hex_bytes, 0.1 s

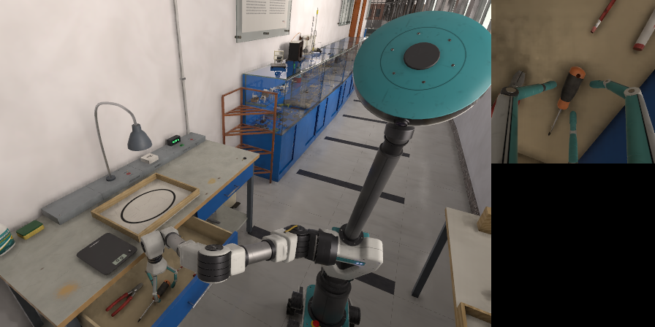R -364 1106 795, 0 100 -1, 86 -1 -50, 79, tips 0 -46 199, 40 23 199, -40 23 199. Base. Camera 1778, 1 49 87, 100 -1 0

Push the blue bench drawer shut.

7FC7FA74C8008008008CB800800800800800800800800800800800800
